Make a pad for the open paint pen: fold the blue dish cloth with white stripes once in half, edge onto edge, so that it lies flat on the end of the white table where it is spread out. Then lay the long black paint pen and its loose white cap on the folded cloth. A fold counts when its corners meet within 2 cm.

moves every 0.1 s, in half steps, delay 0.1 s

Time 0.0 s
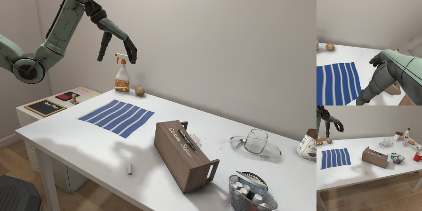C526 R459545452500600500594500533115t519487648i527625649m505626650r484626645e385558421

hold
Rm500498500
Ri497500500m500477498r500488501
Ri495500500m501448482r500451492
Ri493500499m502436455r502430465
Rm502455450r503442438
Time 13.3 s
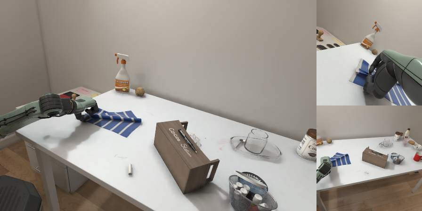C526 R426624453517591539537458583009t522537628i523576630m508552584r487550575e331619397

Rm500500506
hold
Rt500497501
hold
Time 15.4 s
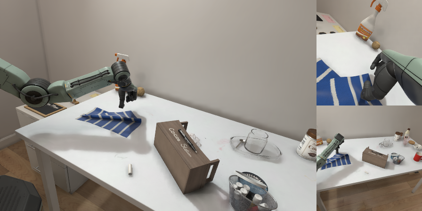C526 R469614476500600502522498598028t522524629i522588630m508553590r487549580e388580420

R520546523500500498500
R511542516
R508532511
R503522506
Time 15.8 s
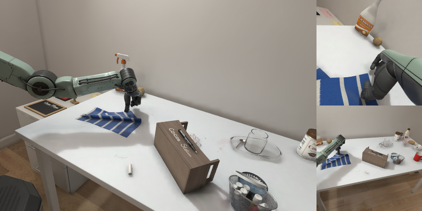C526 R474623482499600500521500598028t522524629i522588630m508553590r487549580e392573423

R501510504
hold
hold
hold
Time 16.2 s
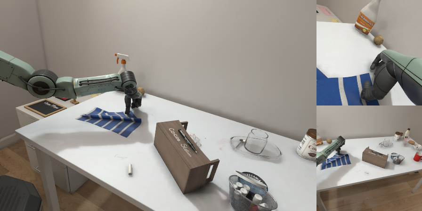C526 R475626483500600500521500598028t522524629i522588630m508553590r487549580e392573424

R500502498
R500508498
R500510500
R500512502
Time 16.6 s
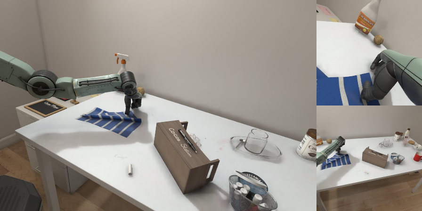C526 R474627483500600500521500598028t522524629i522588630m508553590r487549580e392574424

R500510502
R500500500
Ri500502501
hold
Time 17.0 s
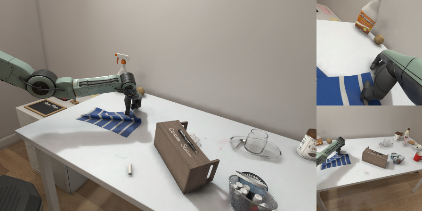C526 R475627483500600500521500598028t522524629i522588630m508553590r487549580e392574424

hold
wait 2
Rt500502500i500499500
R499502496
R499502494t500504499i500496499m500500497r500500498
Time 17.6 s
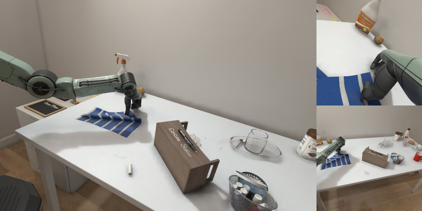C526 R475627483500600500521500598028t522524629i522589630m508553590r487549580e392574424

R499502494t500506499i500494499m500499496r500500496
R499502494
R499500494t501505499i501495499m500500496r500500496
R499500494i500497500m500500496r500500497
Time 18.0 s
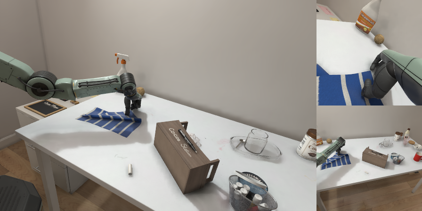C526 R474628481500600500521500598019t522530628i523583629m508552586r487549576e392575423

R499502494t501504499i501496499m500500496r500500497
R499502492t500504499i501496499m500500496r500501497
R499504492t500505499i501495499m500500496r500501497
R499506494t500504500i500496500m500500496r500501497
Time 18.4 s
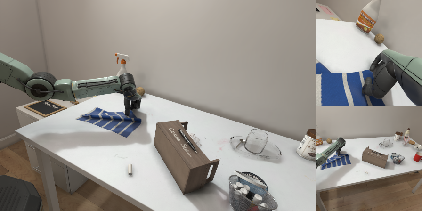C526 R474628480500600500521500598011t523535627i524578628m508552581r487549572e391576422

R497508494t500504500i500497500m500501497r500501497
R497510494t500503500i500497500m500501498
R499510492t500503500i500497500m500502498r500501498
R499508492t500503500i500497500r500501499
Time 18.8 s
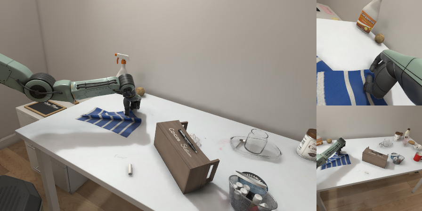C526 R474628479500600501521499598004t523540626i524574627m508553577r487550569e391577421

R497508492i500497500
R497506492t500502501i500497501
R499506492t500502501i500497501
R499506492t500503501i500497501
